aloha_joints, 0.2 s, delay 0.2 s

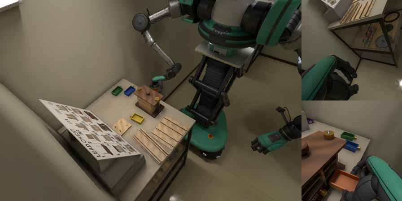R joints 76 46 -132 121 -160 93 12, 345 -241 841, 47 8 -88, 17 -99 0, 25, tips 16 20 124, 15 73 125, 6 45 62, -10 43 56, -22 42 51. L joints -33 38 26 106 75 -61 -56, 306 409 845, 0 0 -100, -80 60 0, 13, tips 15 -33 124, 24 -61 125, 7 -61 125, -10 -40 66, -21 -39 60. Torso joints 366. Base. Camera 862 297 1672, -41 -48 -78, -67 74 -9
[-0.572, 0.659, 0.454, 1.852, 1.308, -1.062, -0.977, 0.14, 0.015, -0.033, 0.124, 0.024, -0.061, 0.125, 0.007, -0.061, 0.125, -0.010, -0.040, 0.066, -0.021, -0.039, 0.060, 1.322, 0.795, -2.304, 2.119, -2.788, 1.631, 0.210, 0.26, 0.016, 0.020, 0.124, 0.015, 0.073, 0.125, 0.006, 0.045, 0.062, -0.010, 0.043, 0.056, -0.022, 0.042, 0.051, 0.366, 0.000, 0.000, 0.000]

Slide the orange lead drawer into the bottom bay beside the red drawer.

[-0.572, 0.659, 0.454, 1.852, 1.308, -1.062, -0.977, 0.14, 0.015, -0.033, 0.124, 0.024, -0.061, 0.125, 0.007, -0.061, 0.125, -0.010, -0.040, 0.066, -0.021, -0.039, 0.060, 1.328, 0.797, -2.299, 2.112, -2.782, 1.619, 0.199, 0.09, 0.018, 0.041, 0.119, 0.018, 0.053, 0.120, 0.007, 0.045, 0.062, -0.010, 0.044, 0.055, -0.022, 0.042, 0.051, 0.366, 0.000, 0.000, 0.000]
